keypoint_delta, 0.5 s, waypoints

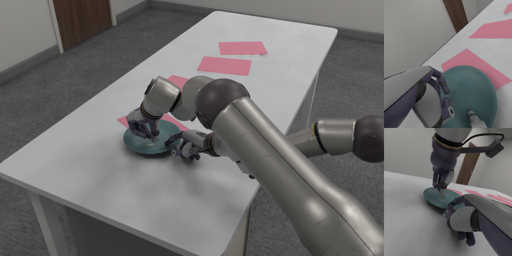R -42 711 844, -42 91 8, -36 -25 90, 0, tips 36 86 104, 29 124 132, 6 28 84, -11 25 77. L -134 683 916, 6 100 4, 69 -1 -72, 0, tips 17 -40 113, 24 -63 114, 6 -37 98, -11 -31 88. Camera 704, 0 57 82, 100 1 0

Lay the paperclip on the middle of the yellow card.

R500501500500500500500500500t500500500i500499501m500500500r500500500 L497515500507500494501501501t500500500i500500500m500500500r500500500
